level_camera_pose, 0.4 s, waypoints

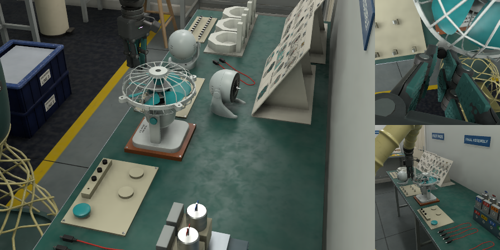R -157 639 1250, 0 100 0, -65 0 -76, 13. Base. Camera 844, 0 57 82, 100 1 0
R461660563500600500435500424013 B500500500

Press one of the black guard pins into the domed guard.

R461662562500600500435500424006
